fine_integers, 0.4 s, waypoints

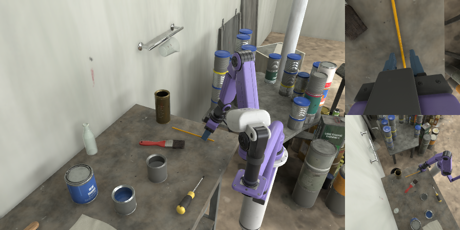R 297 -41 25, 34 0 -94, 0 -100 0, 36. Camera -70 960 902, 40 -71 -58, -88 -48 -2
29732,-4088,2512,-30936,-10,-5399,3553

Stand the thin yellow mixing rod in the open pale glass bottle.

29859,-4030,1612,-30948,-24,-5419,0
